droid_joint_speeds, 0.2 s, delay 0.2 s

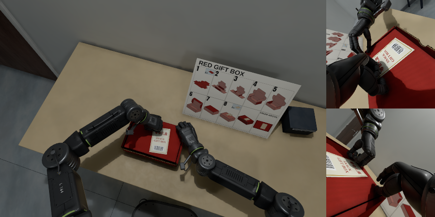R joints 49 33 -83 107 161 38 -102, 522 35 92, 50 36 -79, 63 47 62, 11, tips 12 30 103, 18 53 105, 3 53 105, -10 54 102, -23 55 92. L joints 58 44 -68 90 93 -66 -51, 504 145 70, 0 7 -100, -6 100 7, 0, tips 14 -21 88, 16 -28 66, 5 -37 62, -8 -34 56, -18 -32 50. Torso joints 709. Base. Camera 220 43 1027, 38 8 -92, 21 -98 0

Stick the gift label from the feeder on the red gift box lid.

[0.00, 0.00, 0.00, 0.00, 0.00, 0.00, 0.00, 0.48, 0.000, 0.000, 0.000, 0.000, 0.000, 0.000, 0.000, 0.000, 0.000, 0.000, 0.000, 0.000, 0.000, 0.000, 0.000, 0.01, -0.02, 0.00, 0.00, -0.01, 0.00, 0.02, 1.00, 0.000, 0.000, 0.000, 0.000, 0.000, 0.000, 0.000, 0.000, 0.000, 0.000, 0.000, 0.000, 0.000, 0.000, 0.000, 0.000, 0.000, 0.000, 0.00]
